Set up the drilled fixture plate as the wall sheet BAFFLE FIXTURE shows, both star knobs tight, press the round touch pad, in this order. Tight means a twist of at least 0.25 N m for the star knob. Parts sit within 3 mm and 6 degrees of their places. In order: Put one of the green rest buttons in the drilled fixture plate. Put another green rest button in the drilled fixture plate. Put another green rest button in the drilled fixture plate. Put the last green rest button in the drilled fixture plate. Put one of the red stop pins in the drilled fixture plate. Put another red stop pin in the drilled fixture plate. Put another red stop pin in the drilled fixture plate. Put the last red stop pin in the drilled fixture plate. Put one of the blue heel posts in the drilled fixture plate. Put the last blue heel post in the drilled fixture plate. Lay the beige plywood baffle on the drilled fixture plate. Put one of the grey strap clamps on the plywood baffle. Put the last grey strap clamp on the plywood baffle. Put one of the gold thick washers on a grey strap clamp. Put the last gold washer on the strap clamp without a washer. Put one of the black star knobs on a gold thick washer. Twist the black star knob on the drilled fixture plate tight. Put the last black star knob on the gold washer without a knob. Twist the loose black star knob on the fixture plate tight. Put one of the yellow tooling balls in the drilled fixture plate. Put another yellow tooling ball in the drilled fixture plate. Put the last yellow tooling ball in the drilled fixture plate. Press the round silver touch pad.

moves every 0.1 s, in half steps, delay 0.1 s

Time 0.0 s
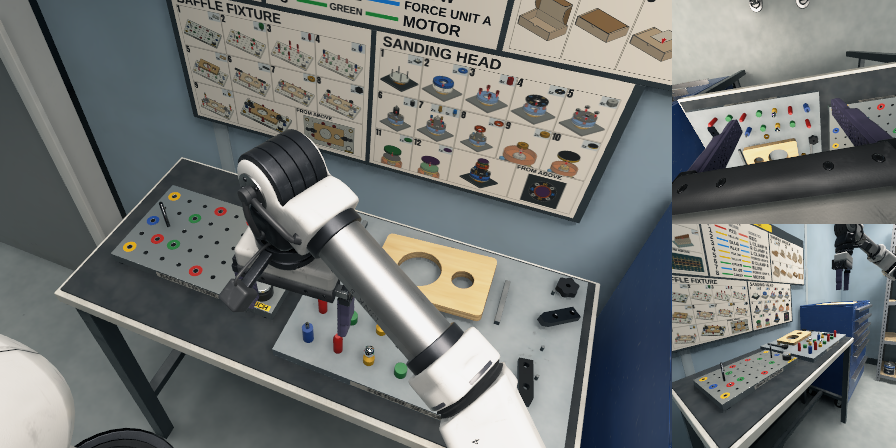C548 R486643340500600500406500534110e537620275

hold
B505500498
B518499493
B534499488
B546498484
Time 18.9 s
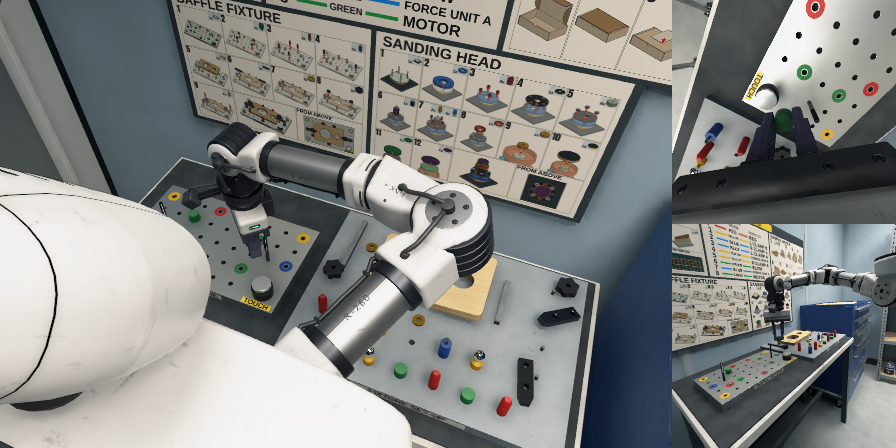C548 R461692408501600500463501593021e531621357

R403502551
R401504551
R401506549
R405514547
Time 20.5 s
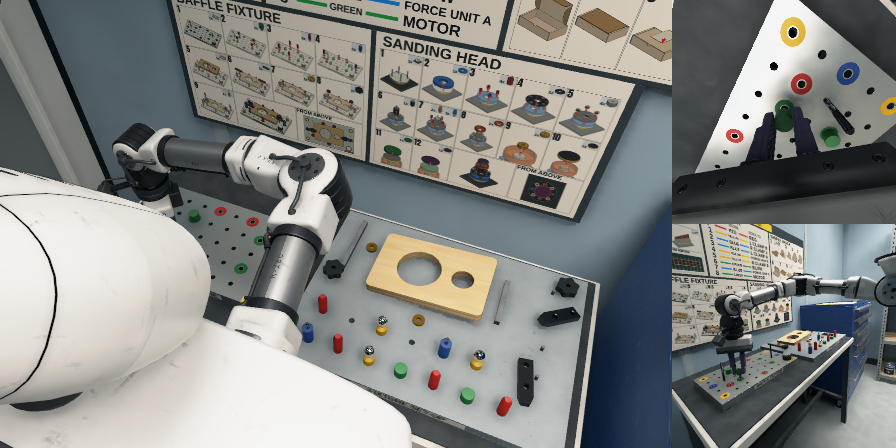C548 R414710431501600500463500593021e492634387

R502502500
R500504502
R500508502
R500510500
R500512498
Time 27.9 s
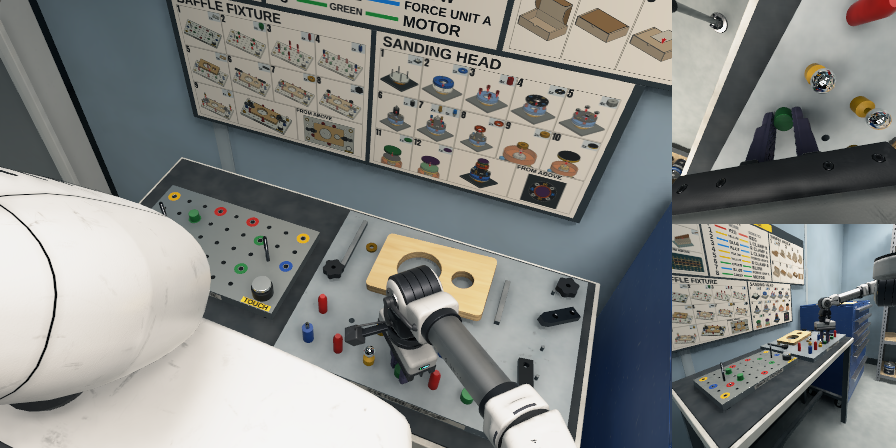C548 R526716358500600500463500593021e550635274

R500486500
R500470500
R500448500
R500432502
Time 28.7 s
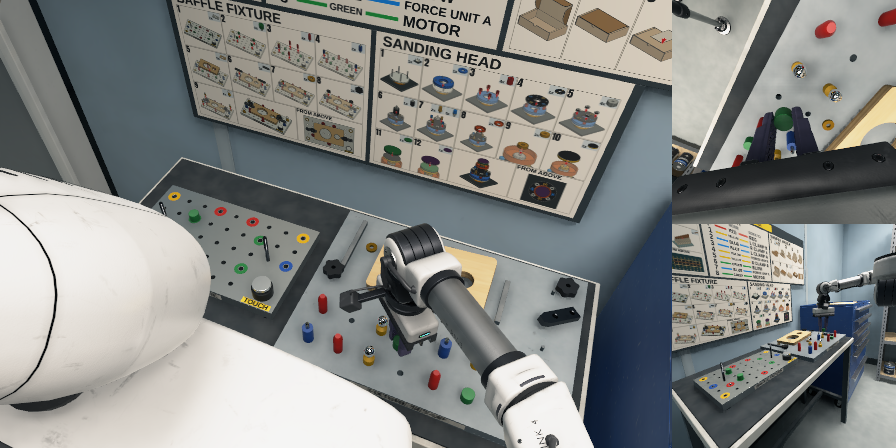C548 R523694361501600500463500593021e548625274

R434470572
R430488578
R430496580
R430496580
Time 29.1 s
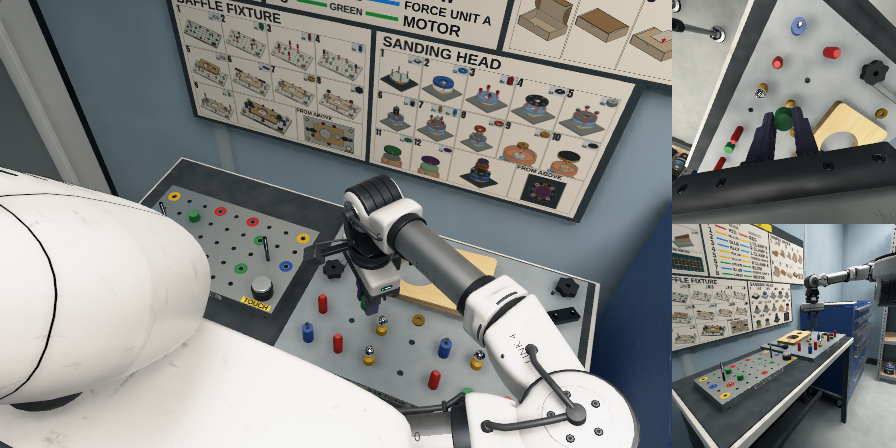C548 R509688376501600500463501593021e550619293

R430498580
R430498582
R428500584
R428502582
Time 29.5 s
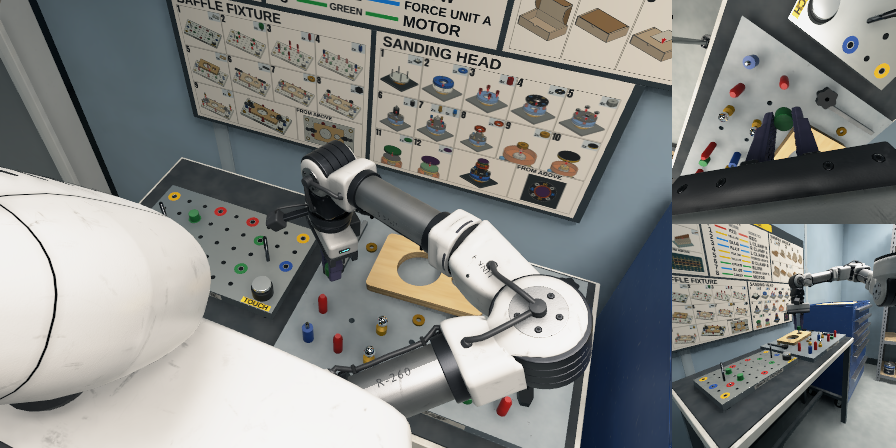C548 R495688393501600499463501593021e548617318

R428502582
R430500582
R430498582
R430498580
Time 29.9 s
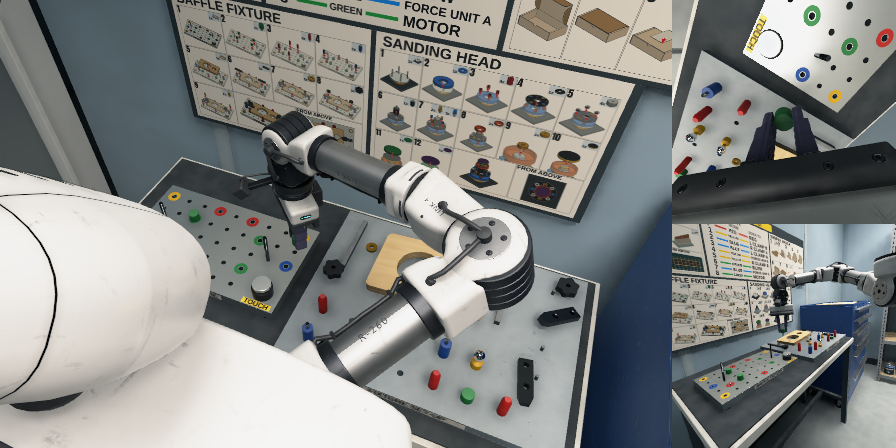C548 R480688411501600499463501593021e540618341

R428504578
R430514576
R440536568
R453556553
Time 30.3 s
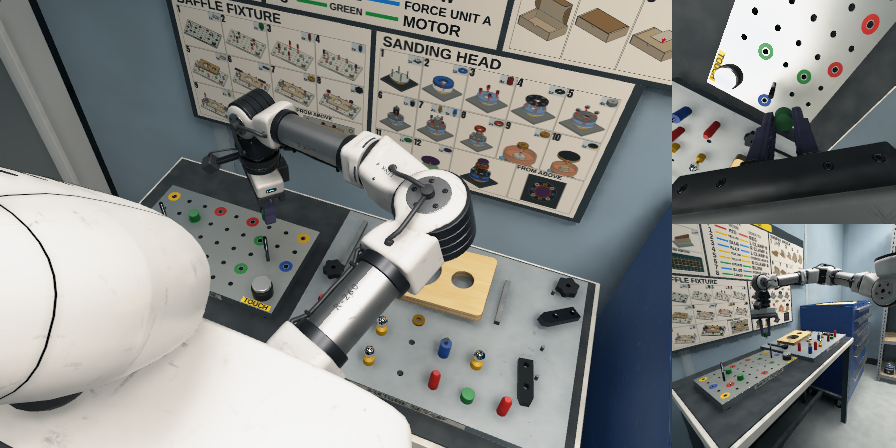C548 R465690427501600499463501593021e528620360

R471566533
R486566516
R496558506
R498548502
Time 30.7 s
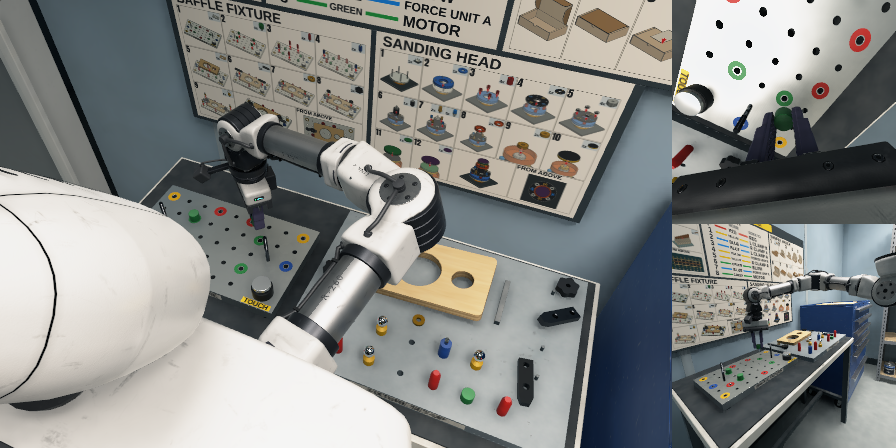C548 R460703433501600500463500593021e522628369

R500534500
R500522500
R500510500
hold
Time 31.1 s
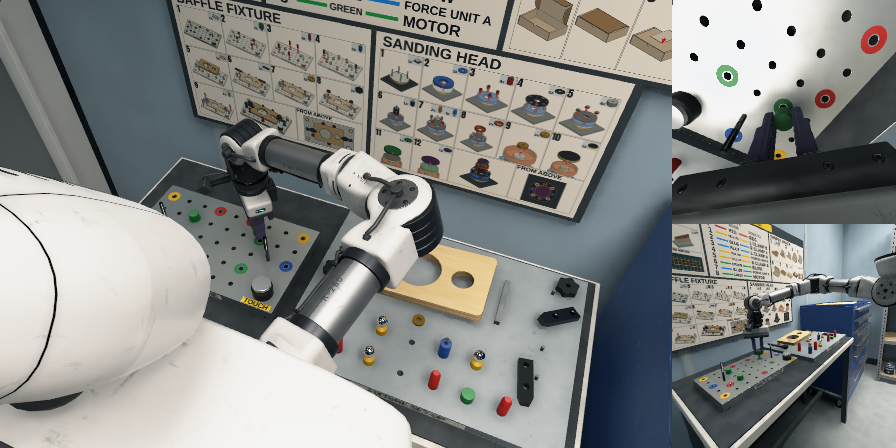C548 R459710434500600500463500593021e521632370

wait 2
R502500500
R502504498
R502508498
R500510498
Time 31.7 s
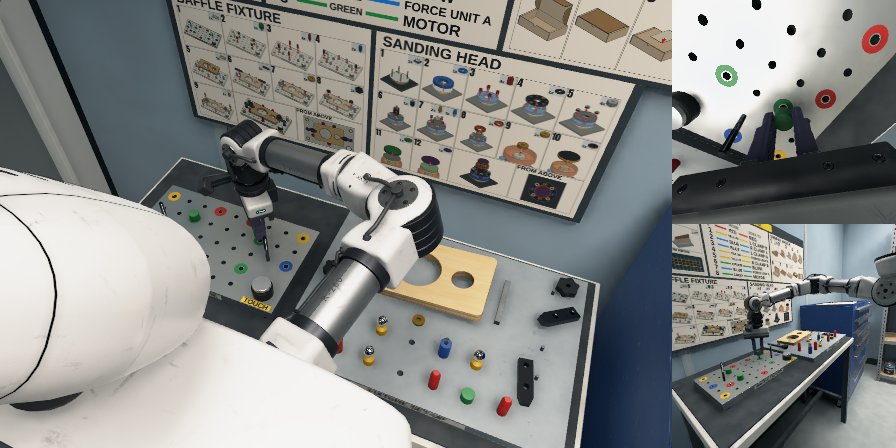C548 R460710433500600500463500593021e521632370

R500510500
R500510500
R500512500
R500512500
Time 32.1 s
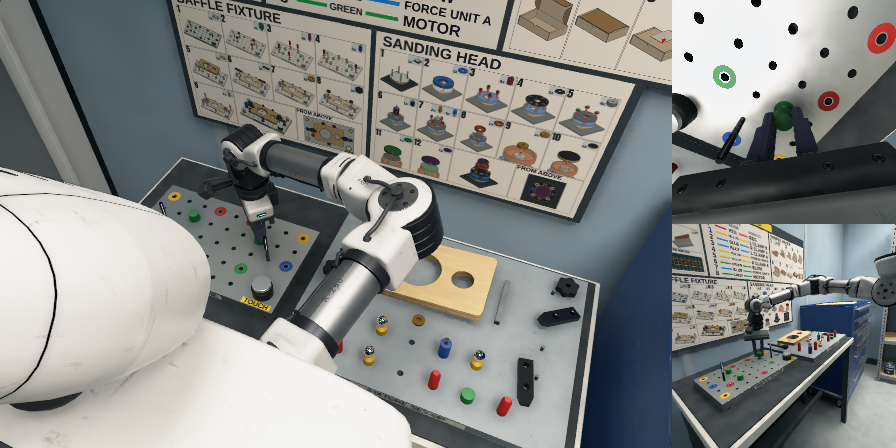C548 R460713433500600500463500593021e522633371

R500510500
R500510500
hold
hold
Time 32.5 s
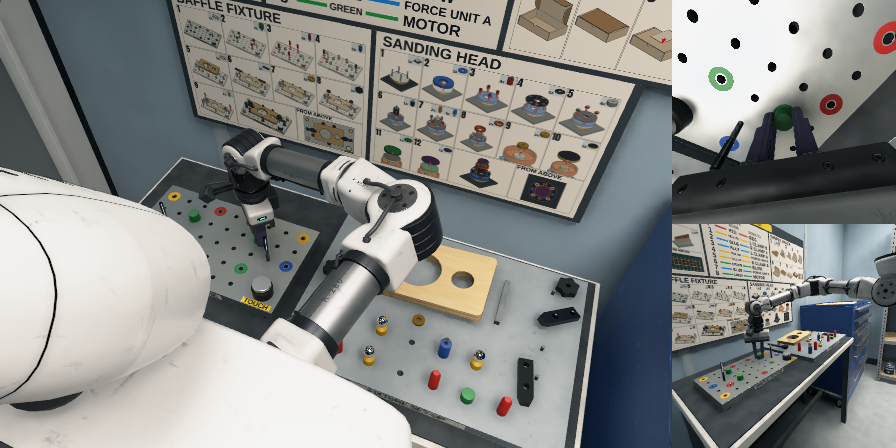C548 R460715433500600500463500593021e521635371

hold
R500502500500500500515
hold
hold
R500500500
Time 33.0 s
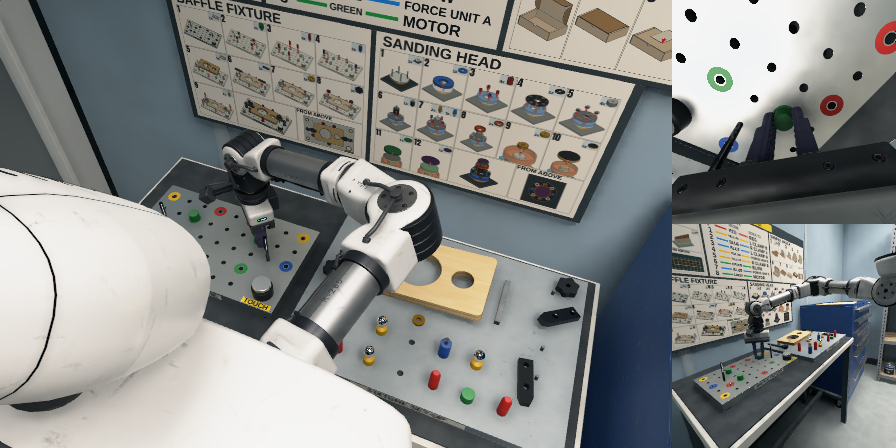C548 R460715433500600500463500593027e521635371

hold
hold
R500494500
R500482500
R502462500
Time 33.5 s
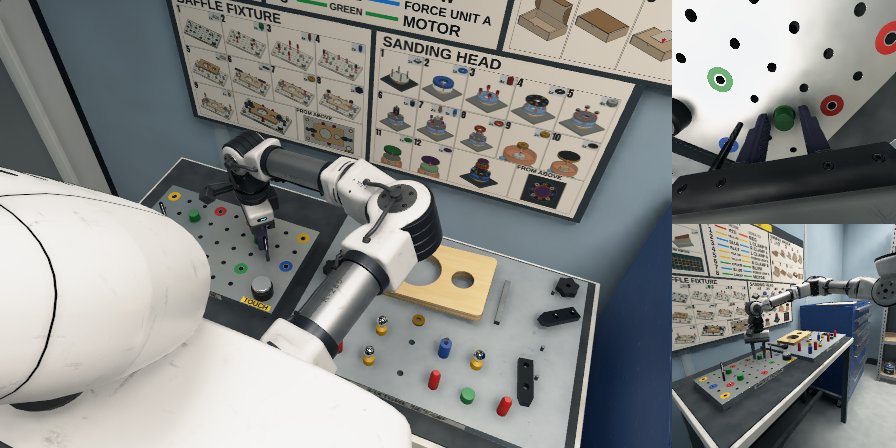C548 R460715433500600500463500593036e521635371

R504440500
R508424496
R516410484
R529410469
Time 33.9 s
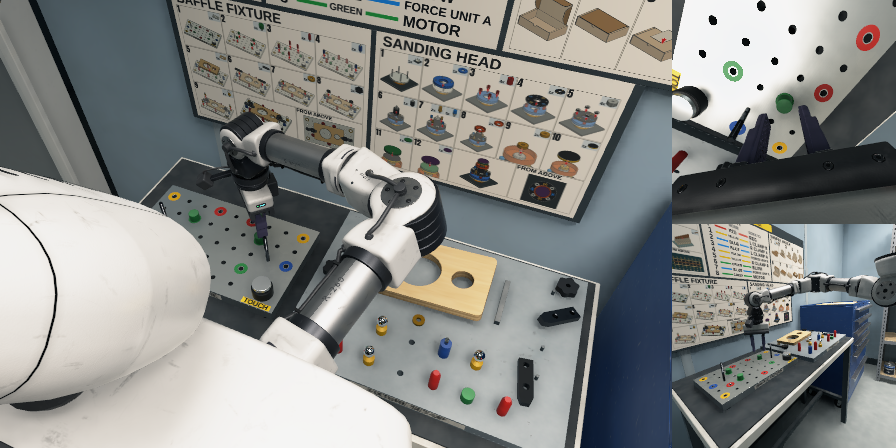C548 R460704433500600500463500593036e522629369

R547426453
R560450440
R572476430
R578492426
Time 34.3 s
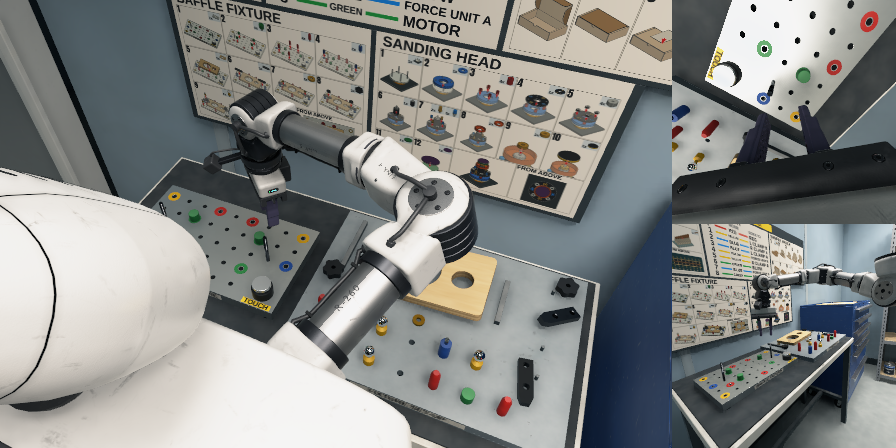C548 R469688424500600501463500593036e530620357

R580498426
R578500426e547490405
R580502426e543492399
R582500424
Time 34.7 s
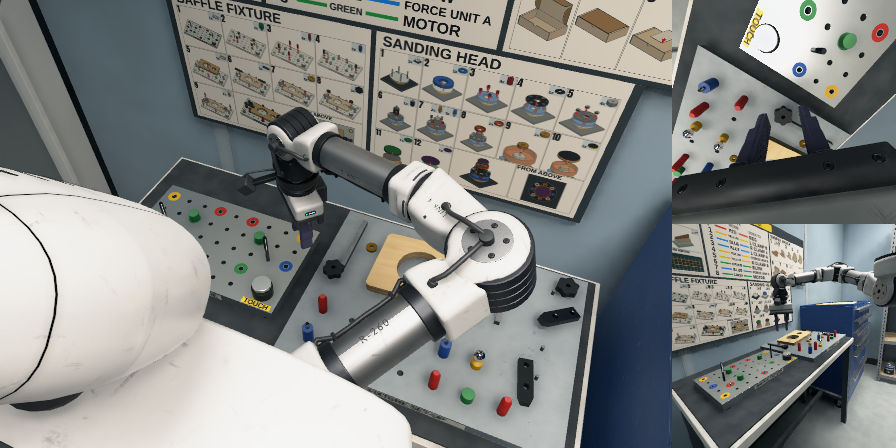C548 R486687408500600501463500593036e542618338

R582500426
R580502428
R582502430
R584500430
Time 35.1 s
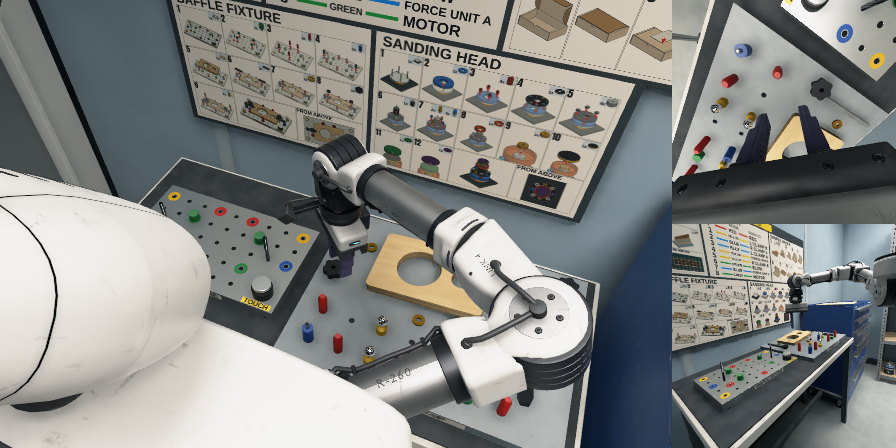C548 R503687392500600500463500593036e549618315

R582500428
R580500426
R582500426
R582500426
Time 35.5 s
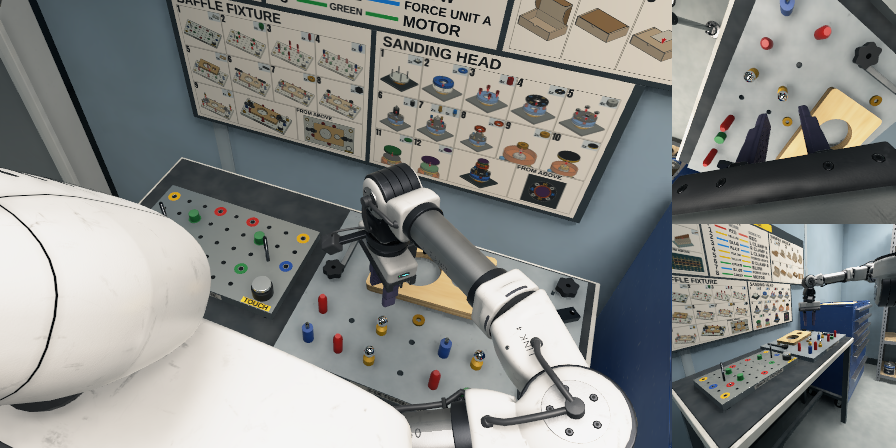C548 R520687377500600500463500593036e550620292

R582500424
R580502424
R582508426
R576520430
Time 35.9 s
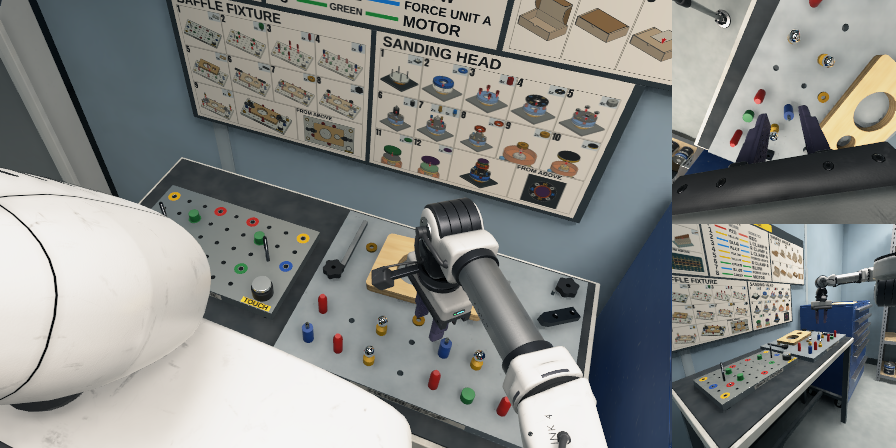C548 R537687361500600500463500593036e546624271

R564540438
R549558455
R531566473
R516564488
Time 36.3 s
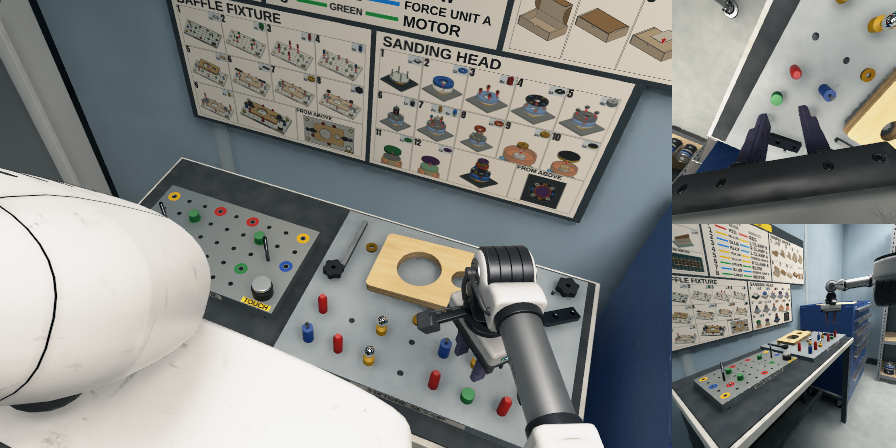C548 R550695348500600500463500593036e542630258

R506556496
R502544500
R498530500
R498518500
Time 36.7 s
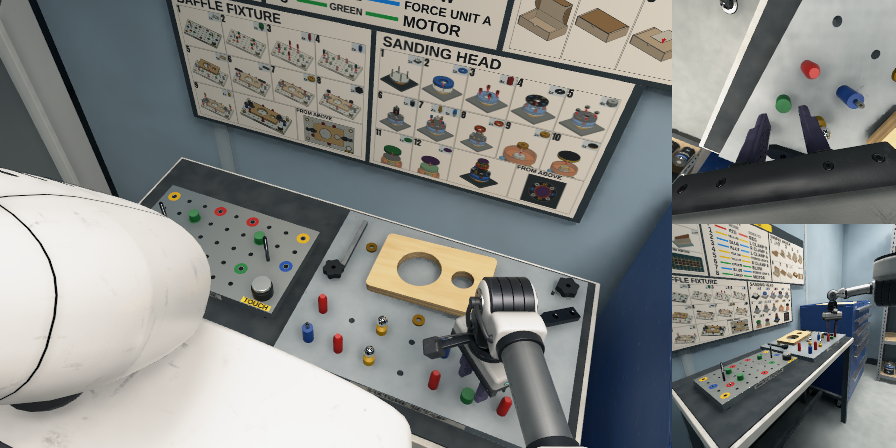C548 R553707347500600500463500593036e543636258

R498508500
hold
hold
R500516500
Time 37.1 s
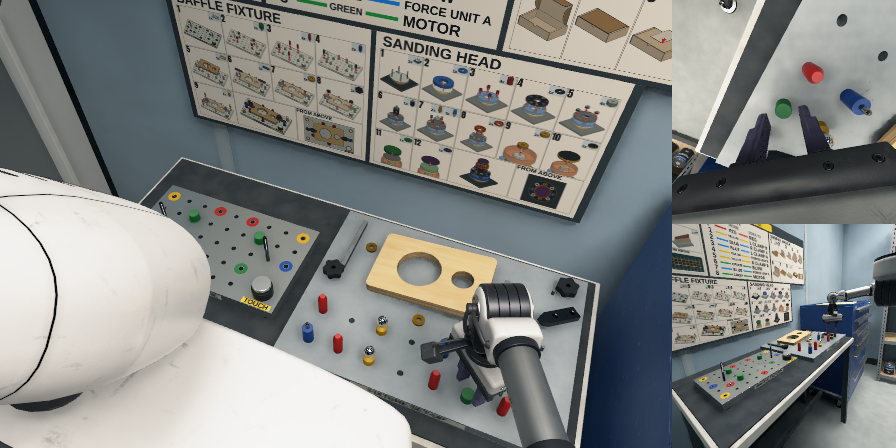C548 R552709347500600500463500593036e543637258

R498530498
R498534498
R498528500
R500516500
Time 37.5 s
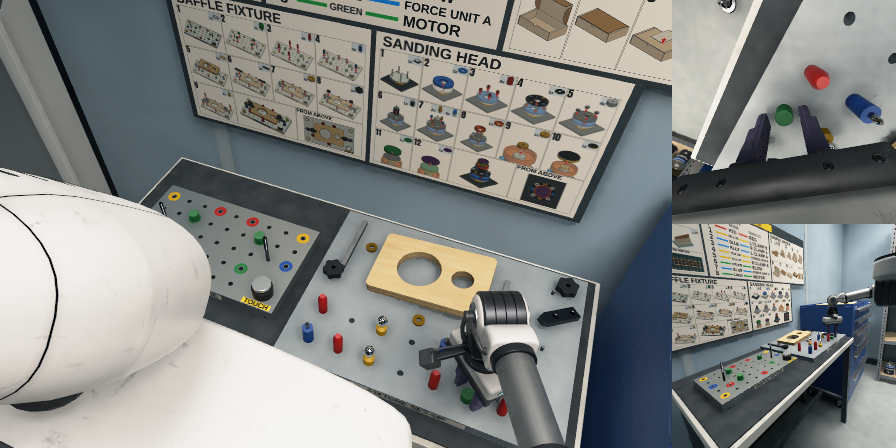C548 R552714346500600500463500593036e543639258

R500506500
hold
R500500500500500500473
hold
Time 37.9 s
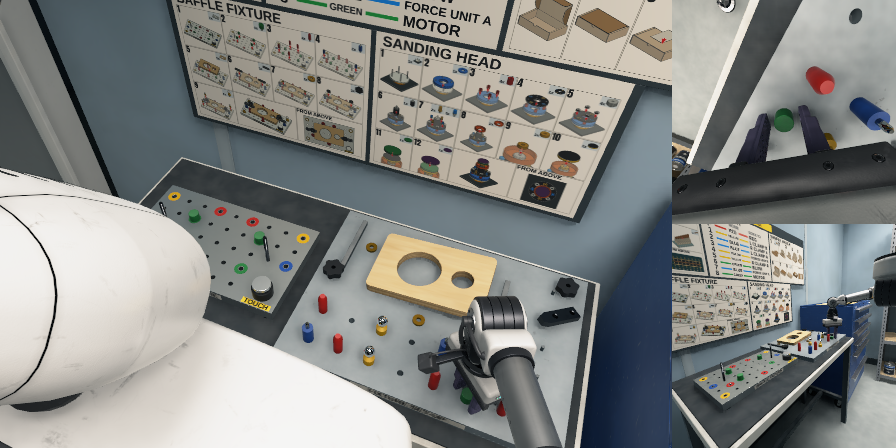C548 R552716346500600500463500593036e544640258

hold
hold
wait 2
R500496500
R500484500
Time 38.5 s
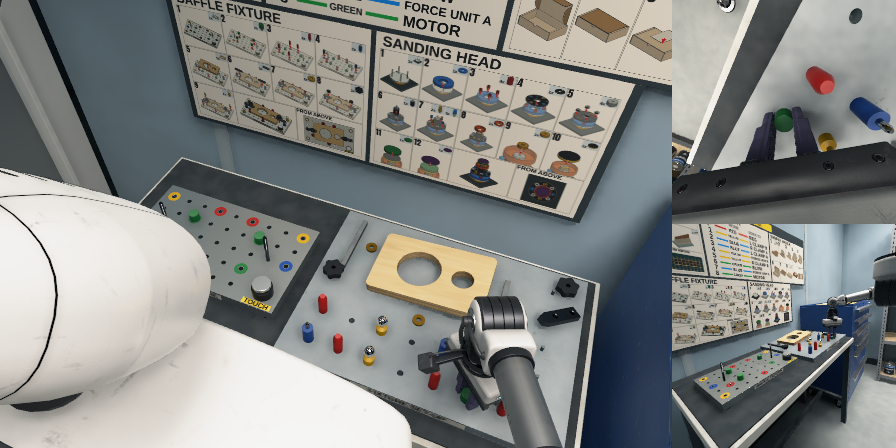C548 R552716346500600500463500593021e543640258

R498466500
R496444504
R488426508
R467422523
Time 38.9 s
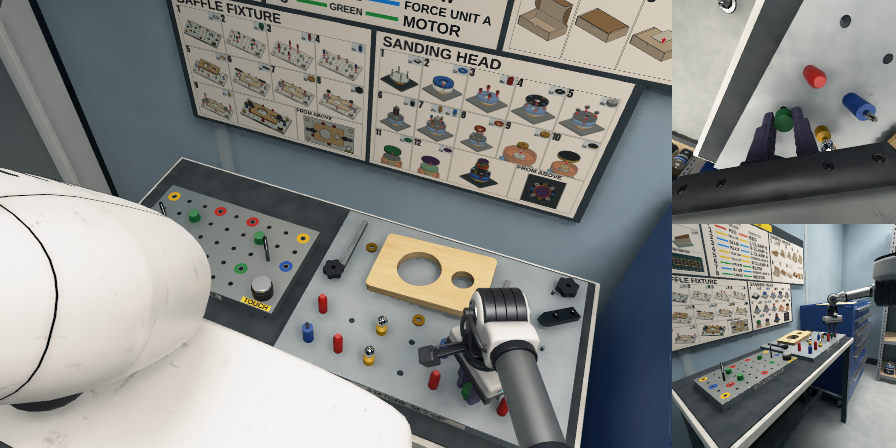C548 R552709347501600500463500593021e543637258

R441428540
R421448554
R410468560
R408486561
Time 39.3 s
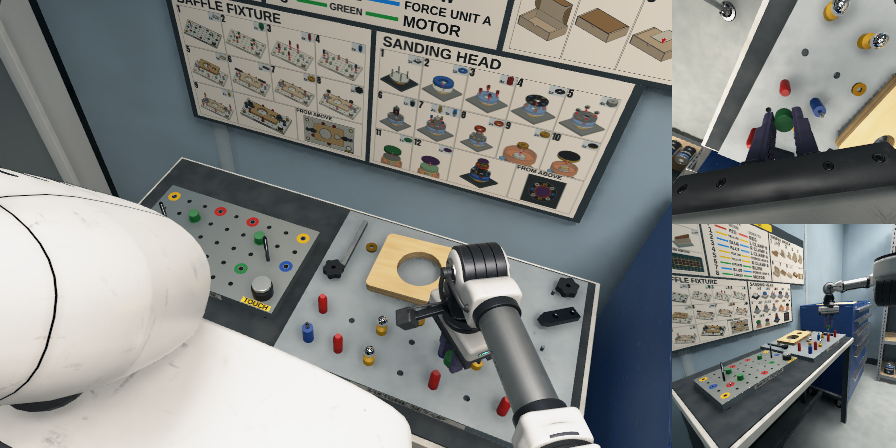C548 R543696352501600500463500593021e545628264

R408496561
R406498561
R404496561
R404496563
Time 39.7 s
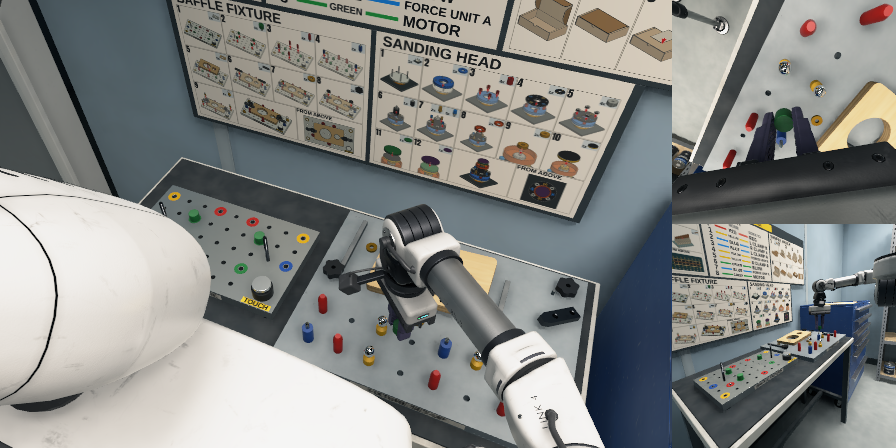C548 R521693367501600500464501593021e550625282

R404498565
R406500567
R406502565
R408500563
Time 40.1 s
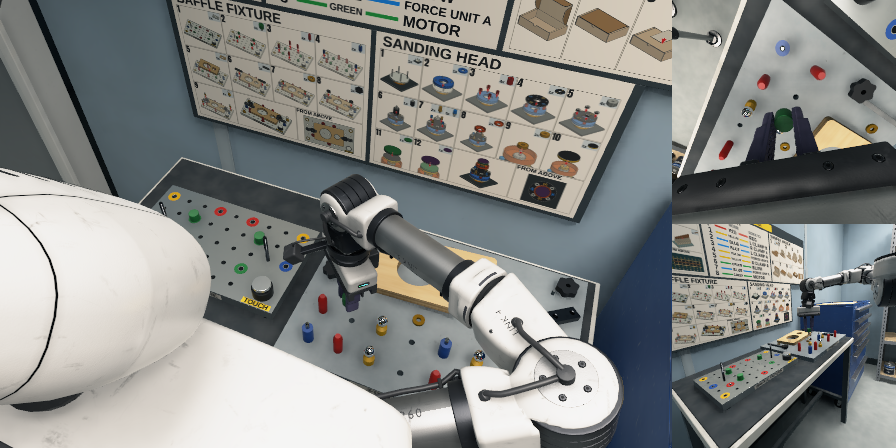C548 R501693381501600500463501593021e551622306

R410500562
R408500561
R406502561
R406502563
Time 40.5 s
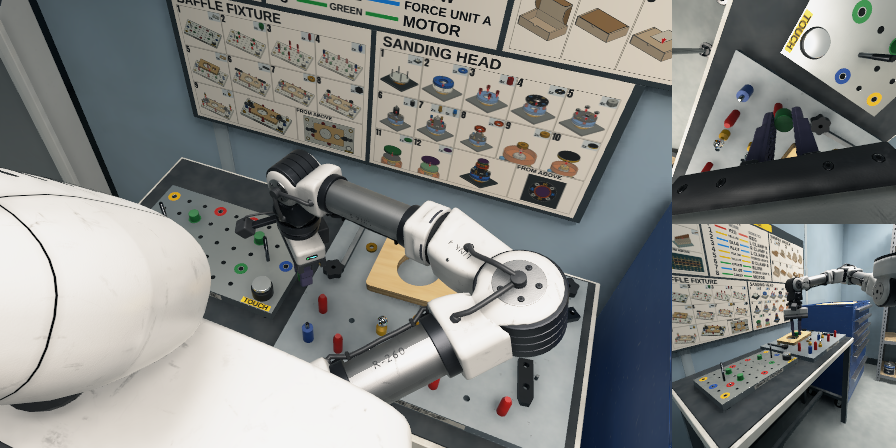C548 R482693394501600500464501593021e546620331

R406504563
R412516560
R419528556
R437542546
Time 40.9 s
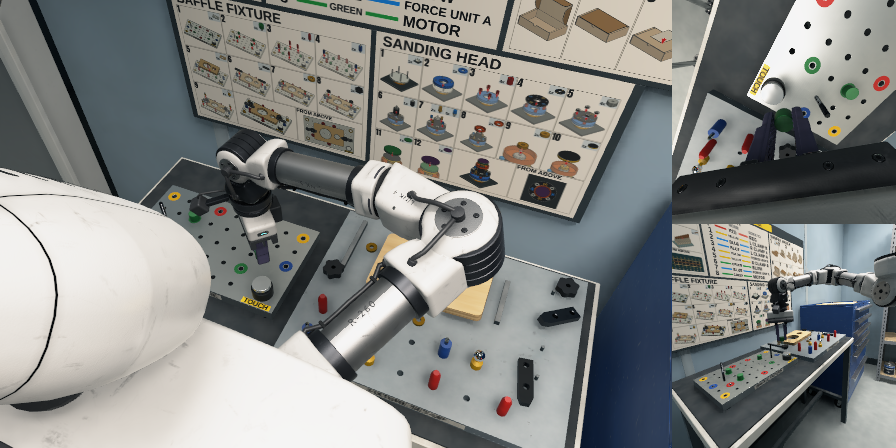C548 R465694405501600499463501593021e534621354

R455550535
R473550521
R486546512
R496536504
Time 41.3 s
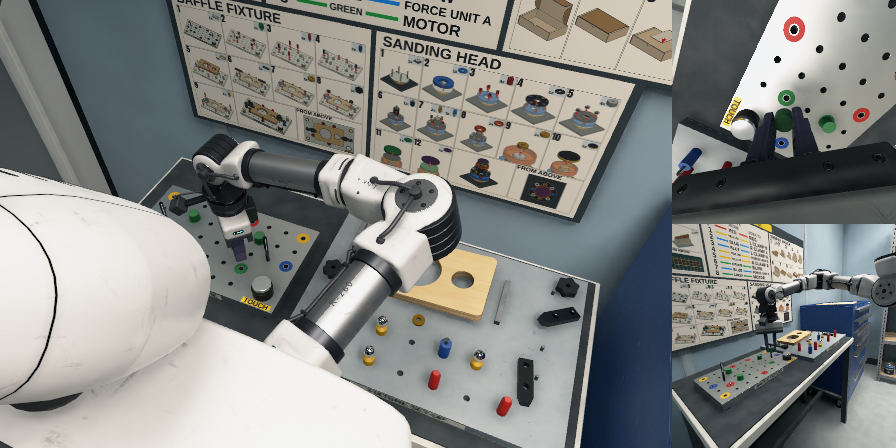C548 R452704415501600500463501593021e525627365

R500524502
R500510500
hold
R500500500
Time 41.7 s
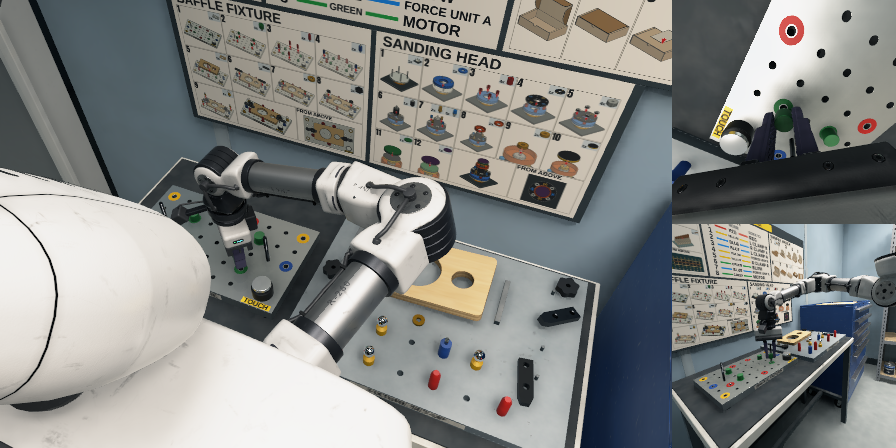C548 R451710415500600500463500593021e525630367

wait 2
R500502498
R500506498
R500510498
R500510500
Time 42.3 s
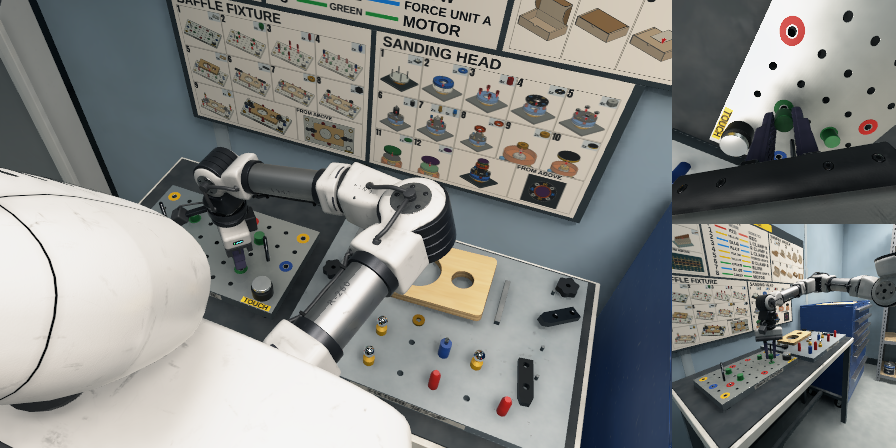C548 R451710415500600500463500593021e525630367

R500510500
R502512500
R502512500
R500512500
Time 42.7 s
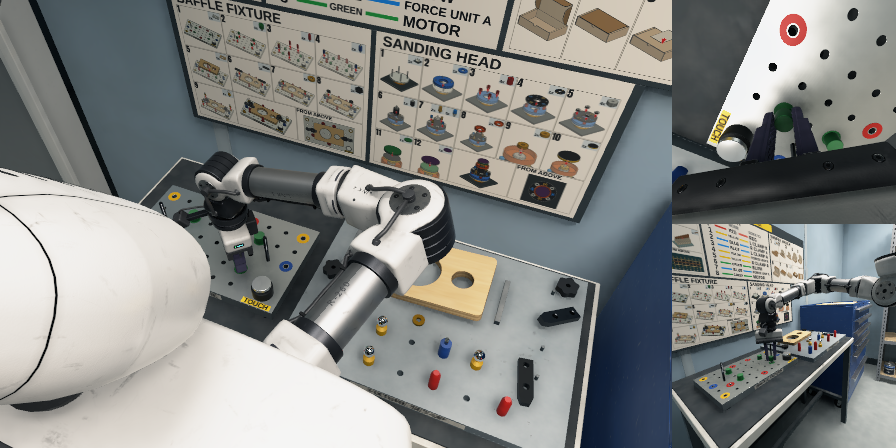C548 R451713415500600500463500593021e525631367

R500512500
R500512500
hold
hold
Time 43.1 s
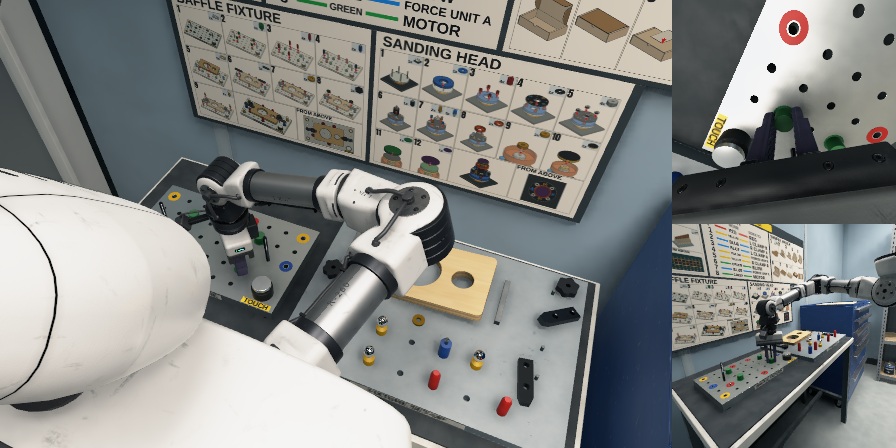C548 R451715415500600500463500593021e525633368

R500502500500500500515
hold
hold
hold
R500498500
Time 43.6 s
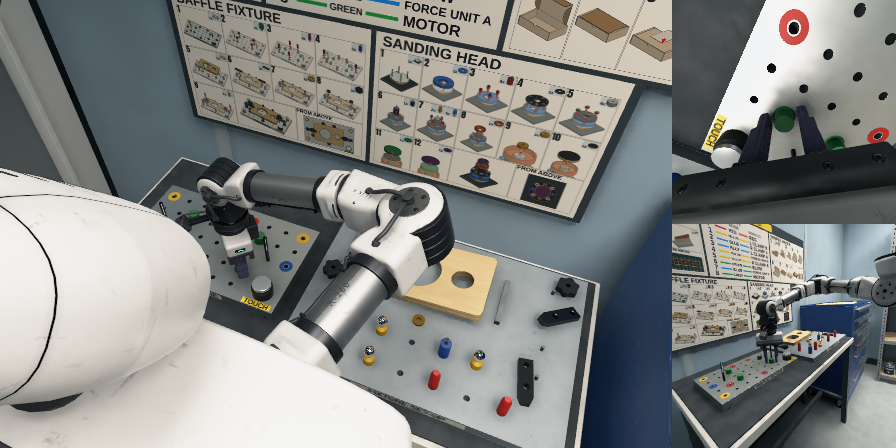C548 R451716415500600500463500593036e525633368

R500484500
R502468500
R510446496
R522430489
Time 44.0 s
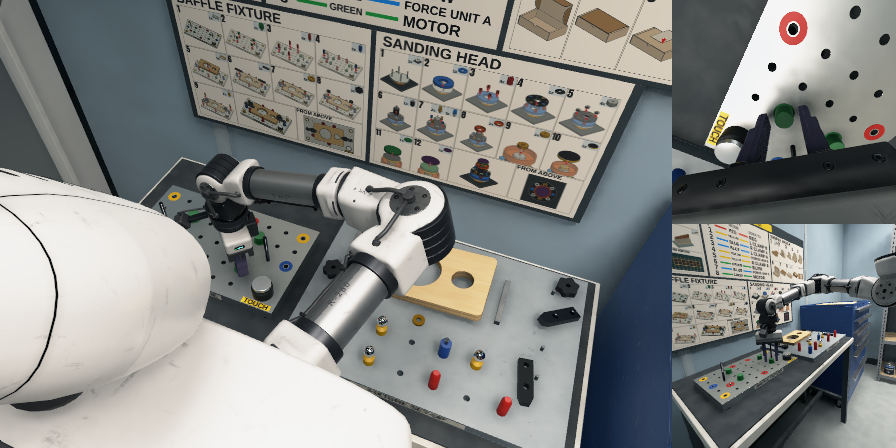C548 R451714415500600500463500593036e525631367

R547430473
R571442456500500500503
R589464448
R593482443
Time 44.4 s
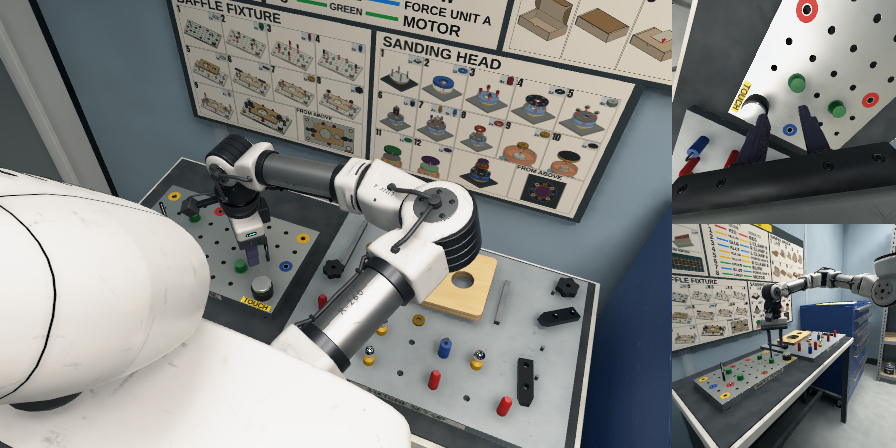C548 R461699410500600501464500593036e532623357

R593496443
R591502448498500500503
R581506454498500500495
R569510460
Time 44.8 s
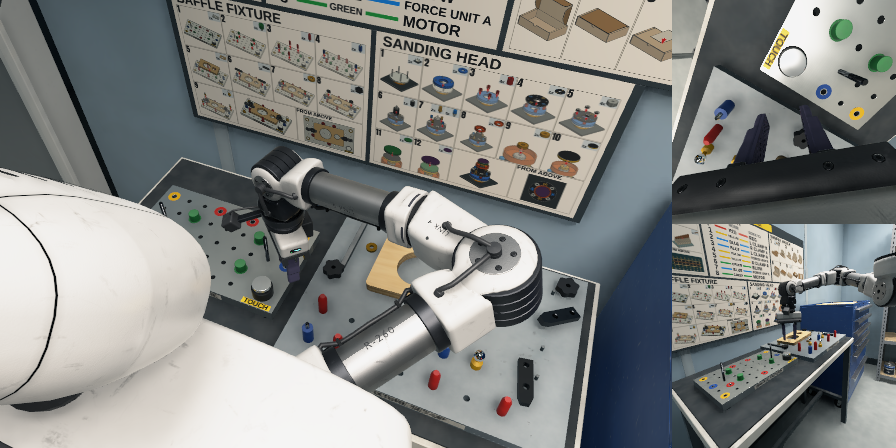C548 R480697398500600501463499593039e544622336

R551518469
R535526477
R518528488
R506522496
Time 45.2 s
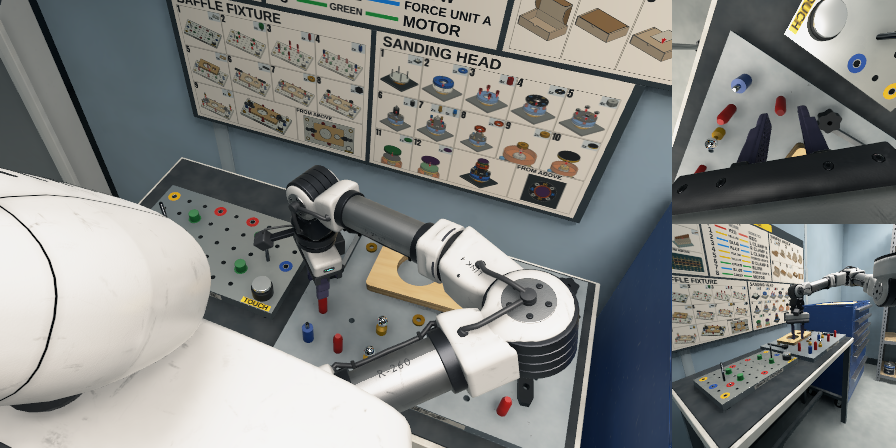C548 R491700391500600500463500593034e549624323

R500512500
hold
R500500500
hold
R500502500
R502512500
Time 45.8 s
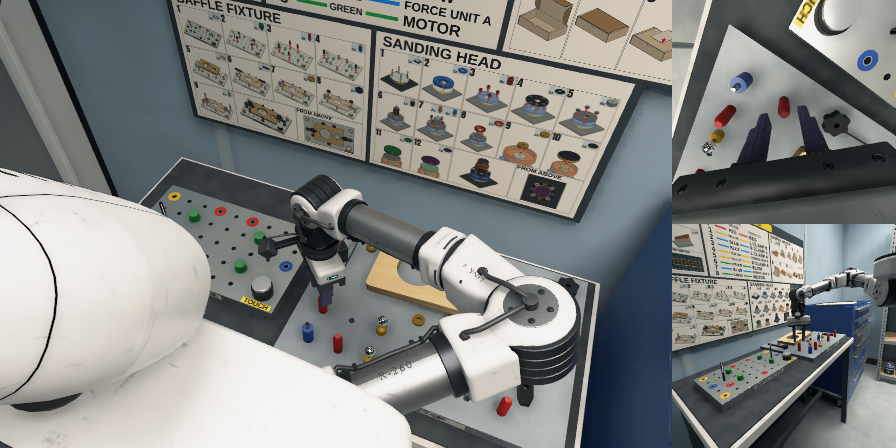C548 R492703390500600500463500593034e550625323

R504526502
R504536502
R500538502
R500532500
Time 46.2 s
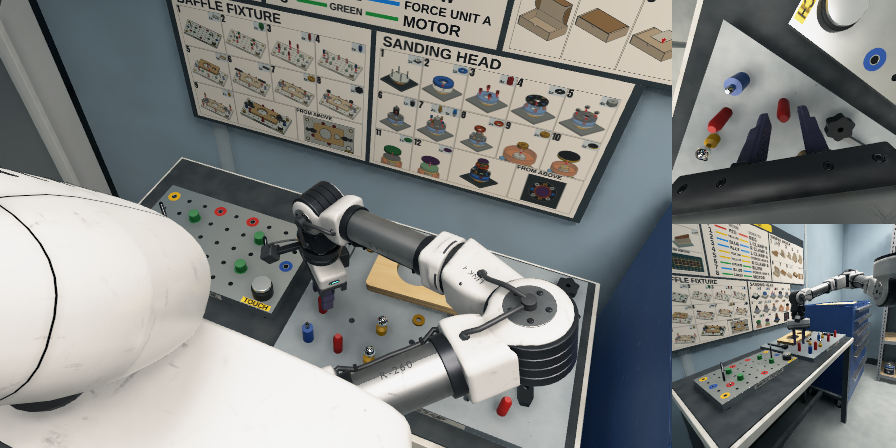C548 R493708391500600500463500593034e550627324

R500524502
hold
R500504500
hold
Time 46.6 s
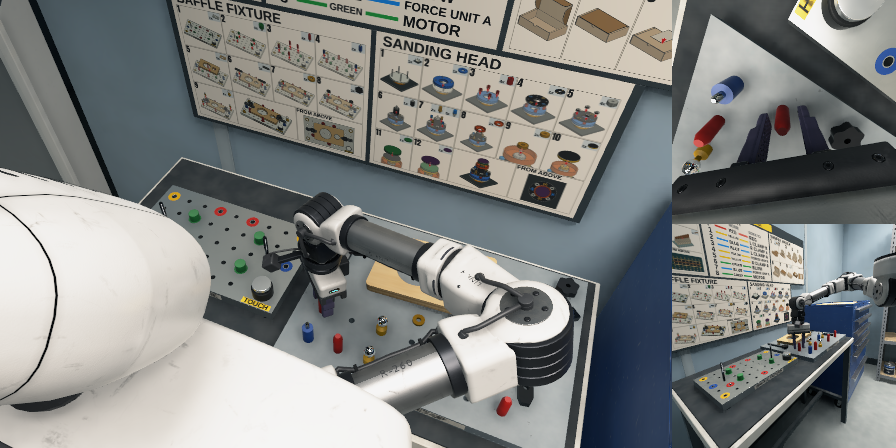C548 R493713391500600500463500593034e550630325

R500500500500500500473
hold
hold
hold
hold
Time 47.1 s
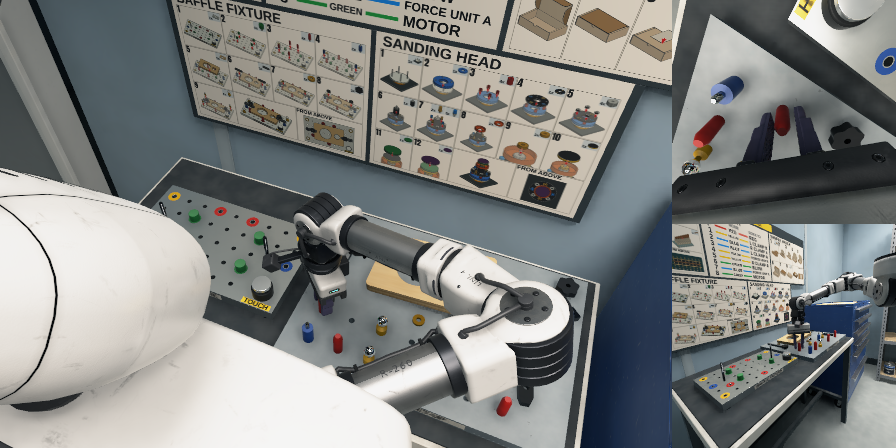C548 R493713391500600500463500593019e550630325

hold
R500492500
R500476500
R502454502
